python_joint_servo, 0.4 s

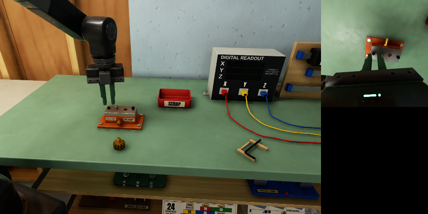R joints 2 24 100 0 56 -33, 457 -77 84, 0 0 -100, 51 -86 0, 16. Torso joints 439. Camera -69 -455 415, 82 30 -49, 35 -94 2
arm.servo_j([0.031, 0.421, 1.751, 0.002, 0.969, -0.570])
arm.gripper.move(0.016)
torso.move(0.439)

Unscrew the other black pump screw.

arm.servo_j([0.023, 0.427, 1.761, 0.000, 0.953, -0.346])
